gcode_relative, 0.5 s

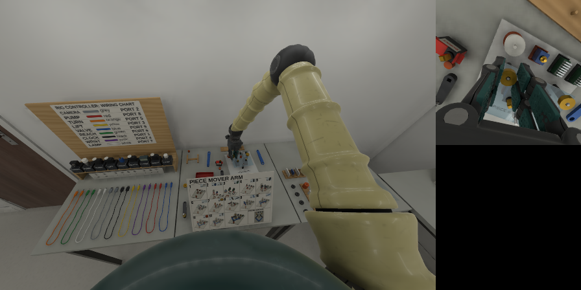R 798 -175 70, -1 0 -100, 26 -97 0, 22. Base. Head -5 45. Camera 131 -8 852, 70 -6 -71, -9 -100 0

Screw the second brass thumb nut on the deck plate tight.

G91 G1 X0.0 Y-1.0 Z-0.1 A0.1 B0.0 C-17.6 S14.7
